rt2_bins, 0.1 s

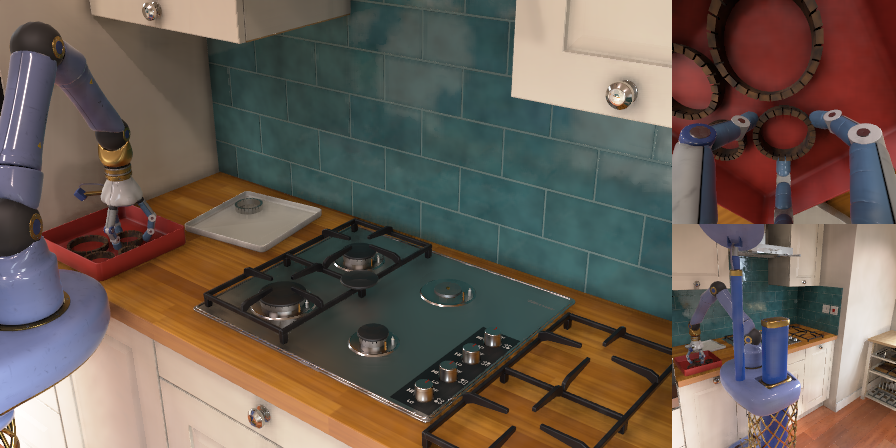R 433 208 14, 0 0 -100, 94 35 0, 65, tips 0 -41 146, 36 20 147, -35 19 147. Base. Camera -599 -1387 882, 67 61 -42, 66 -75 -3

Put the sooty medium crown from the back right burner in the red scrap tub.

0 128 128 128 128 128 128 135 128 128 128 128 128 128 128 129 128 128 128 128
